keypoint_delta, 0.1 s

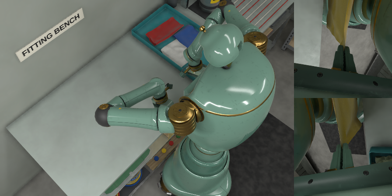R 296 1394 870, 31 90 -31, -64 44 63, 2. L 116 1393 684, 32 90 -31, 64 -44 -63, 2. Base. Camera 2330, 1 87 49, 100 -1 0

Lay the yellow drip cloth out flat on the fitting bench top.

R485512513501500498495503503 L484512514502500500496503506 B500500500
